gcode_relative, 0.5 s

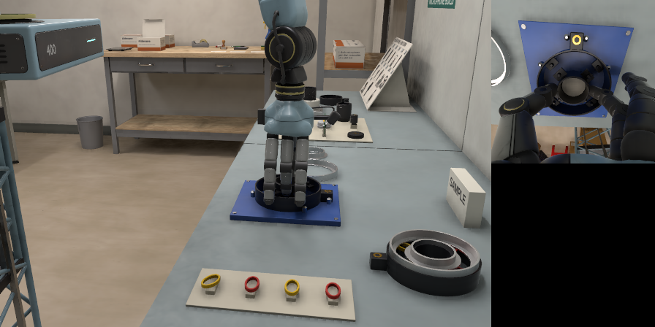R 576 114 57, 0 0 -100, -15 -99 0, 54, tips 0 -40 175, 30 95 176, 0 38 178, -30 95 176. Base. Camera 489 -826 413, 0 95 -32, 100 0 -1

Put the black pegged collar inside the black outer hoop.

G91 G1 X-0.8 Y0.4 Z-8.3 A0.0 B0.0 C0.0 S40.4
M100 (thumb) 0.0 -17.5 4.3
M100 (middle) 0.0 27.1 9.0
